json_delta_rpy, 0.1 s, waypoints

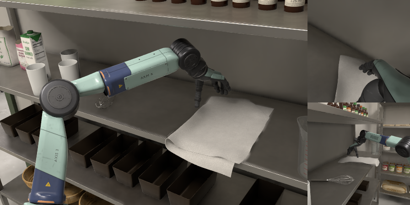R 578 395 73, 5 5 -100, 85 52 7, 96, tips 15 -12 123, 21 106 124, 4 107 125, -13 107 122, -28 105 102. Camera 245 -662 640, 12 88 -46, 98 -17 -8

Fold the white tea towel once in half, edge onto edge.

{"arm": {"position": {"x": -19.0, "y": -12.5, "z": -2.0}, "rotation": {"roll": -0.9, "pitch": 0.5, "yaw": 8.0}, "thumb": {"thumb_x": -0.1, "thumb_y": 0.0, "thumb_z": 0.0}, "index": {"index_x": 0.0, "index_y": 0.1, "index_z": 0.1}, "ring": {"ring_x": 0.1, "ring_y": -1.1, "ring_z": 0.0}, "little": {"little_x": -0.5, "little_y": -0.7, "little_z": 0.2}}}
